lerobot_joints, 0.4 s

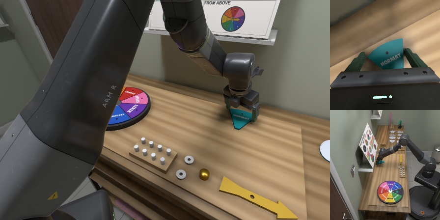R joints -24 56 71 -10 33 19, 710 201 28, 36 6 -93, 21 -98 2, 102. Torso joints 405. Base. Camera 241 -153 444, 30 73 -61, 91 -41 -5
{"j1.pos": -24.3, "j2.pos": 56.4, "j3.pos": 70.5, "j4.pos": -9.7, "j5.pos": 32.8, "j6.pos": 18.9, "grip.pos": 93, "t1.pos": 405.0, "forward.pos": 0.0, "left.pos": 0.0, "turn_left.pos": 0.0}

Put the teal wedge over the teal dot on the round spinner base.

{"j1.pos": -24.4, "j2.pos": 56.6, "j3.pos": 70.6, "j4.pos": -9.8, "j5.pos": 32.6, "j6.pos": 19.1, "grip.pos": 95, "t1.pos": 405.0, "forward.pos": 0.0, "left.pos": 0.0, "turn_left.pos": 0.0}
